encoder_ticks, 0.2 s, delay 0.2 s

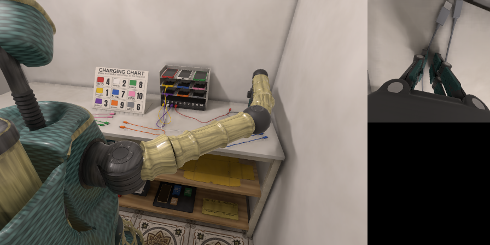R joints 98 59 83 52 93 93 -94, 841 -740 785, 0 0 -100, -100 5 0, 16. Torso joints 406. Base. Camera -329 -453 1392, 84 11 -54, 15 -99 3
3163,2714,2996,2638,3109,3105,976,16,406,0,0,2048

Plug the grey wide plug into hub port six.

3155,2696,2994,2607,3111,3097,965,16,406,0,0,2048
